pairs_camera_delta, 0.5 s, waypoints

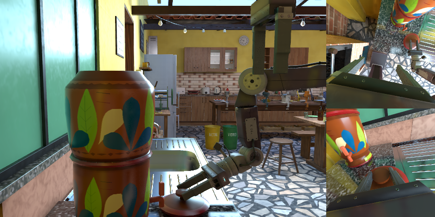R 67 275 912, -89 44 -13, -19 -10 98, 55. L 219 -84 575, 0 99 10, 0 -10 99, 110. Camera 426, 0 -99 -11

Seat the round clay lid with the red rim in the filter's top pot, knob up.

R: position x=-1 y=-30 z=-5 grip=-10 | L: position x=+0 y=+0 z=+0 rotation rx=+0.1 ry=+0.0 rz=+0.1
